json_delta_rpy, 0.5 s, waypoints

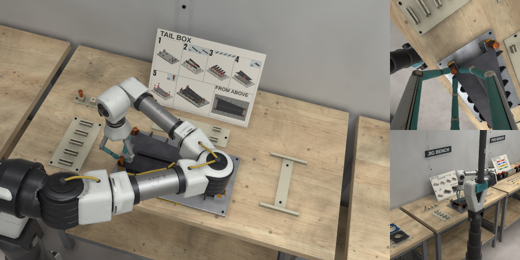R 379 -193 120, 3 -3 -100, 48 -88 4, 24, tips 0 -18 199, 16 9 200, -16 9 199. Base. Camera -379 -578 1446, 57 11 -81, 27 -96 6

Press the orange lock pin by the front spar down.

{"arm": {"position": {"x": 4.9, "y": -12.0, "z": -4.3}, "rotation": {"roll": 1.5, "pitch": 1.5, "yaw": 0.0}, "thumb": {"thumb_x": 0.0, "thumb_y": -0.1, "thumb_z": 0.0}, "index": {"index_x": 0.6, "index_y": 0.7, "index_z": -0.1}, "middle": {"middle_x": -0.1, "middle_y": 0.1, "middle_z": 0.0}}, "base": {"forward": 0.0, "left": -0.1, "turn_left": 0.0}}
